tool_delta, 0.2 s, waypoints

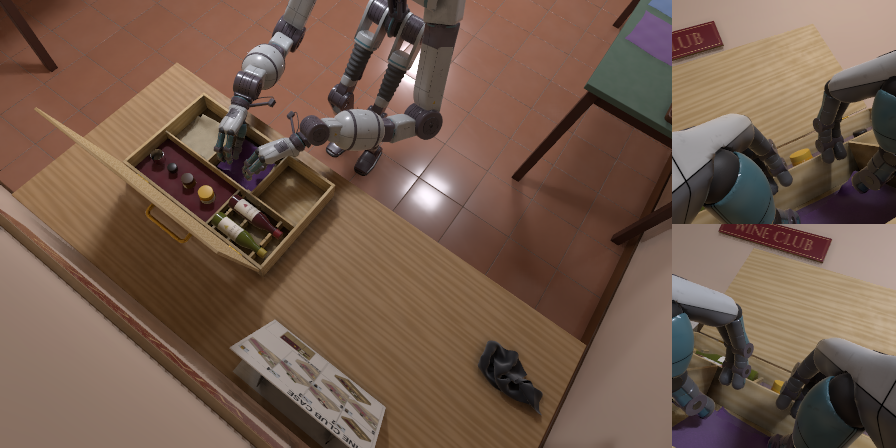R -255 1311 814, -9 77 -63, -40 -60 -69, 30, tips 21 33 153, 30 83 154, 6 84 154. L -179 1311 759, -57 78 -26, 55 60 58, 28, tips 21 -34 153, 30 -83 155, 6 -83 154. Base. Camera 2197, 7 91 40, 100 -8 0

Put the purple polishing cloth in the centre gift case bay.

R498505500492500499506t501495500i500504500m500504500 L500495500508499501506t500504500i500496500m500496500
